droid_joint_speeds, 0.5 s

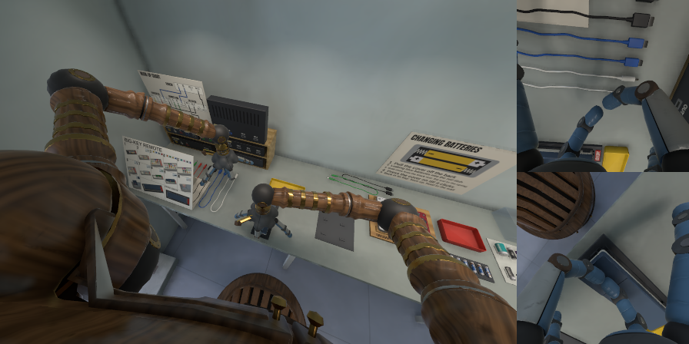R joints 14 59 -104 114 56 -91 103, 399 116 38, 0 0 -100, 100 0 0, 0, tips 0 -10 160, 132 0 169, 0 9 159, -133 0 168. L joints 57 99 -127 108 87 -52 -81, 594 382 79, -1 0 -100, 64 77 -1, 7, tips 0 13 163, 146 0 158, 0 -13 163, -146 0 158. Torso joints 401. Base. Head 20 52. Camera 107 29 839, 58 21 -79, 34 -94 0

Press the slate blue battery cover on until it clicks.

[0.00, 0.01, 0.02, 0.02, 0.01, -0.02, 0.01, 0.99, 0.000, 0.000, 0.000, 0.000, 0.000, 0.000, 0.000, 0.000, 0.000, 0.000, 0.000, 0.000, 0.00, 0.00, 0.00, 0.00, 0.00, 0.00, 0.00, 0.96, 0.000, 0.000, 0.000, 0.000, 0.000, 0.000, 0.000, 0.000, 0.000, 0.000, 0.000, 0.000, 0.000, 0.000, 0.000, 0.000, 0.00, 0.00]
